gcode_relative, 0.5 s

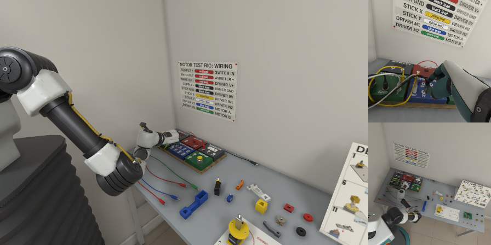R 397 -517 86, 50 -19 -84, 28 -88 37, 1, tips 15 34 125, 16 55 126, 7 45 63, -10 43 56, -22 42 51. Base. Camera -459 -511 580, 91 -7 -41, -11 -99 -7

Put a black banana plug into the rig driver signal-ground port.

G91 G1 X3.0 Y-6.4 Z-2.1 A14.5 B-8.4 C-11.1 S0.0
